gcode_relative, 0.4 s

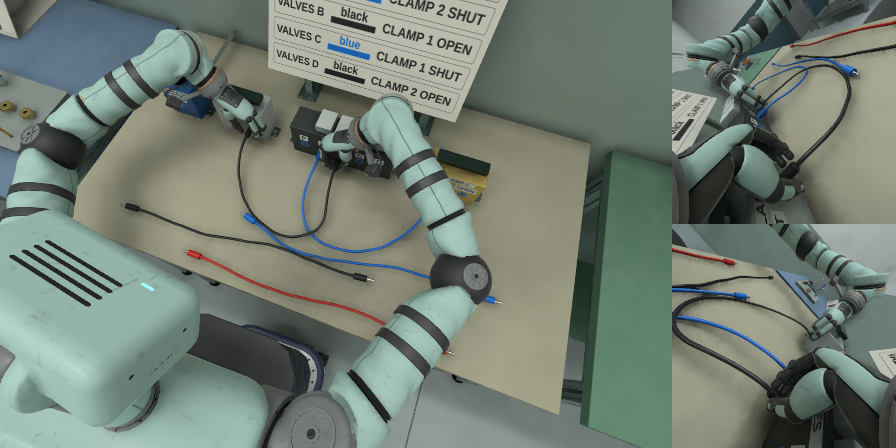R 601 -85 44, -1 0 -100, 2 100 0, 8, tips 12 27 104, 20 48 105, 6 48 105. L 616 135 45, 0 0 -100, 2 100 0, 25, tips 13 -21 105, 20 -58 105, 5 -58 105. Base. Camera 228 -218 687, 35 12 -93, 33 -94 0

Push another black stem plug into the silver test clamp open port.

T1 G91 G1 X2.5 Y-0.4 Z0.8 A0.0 B0.0 C0.0 S0.0
T1 M100 (thumb) 1.8 9.8 -6.4
T1 M100 (index) -0.5 -5.6 -3.2
T1 M100 (middle) -1.0 -5.7 -4.3
T2 G91 G1 X0.0 Y0.0 Z0.0 A0.0 B0.0 C0.0 S24.6
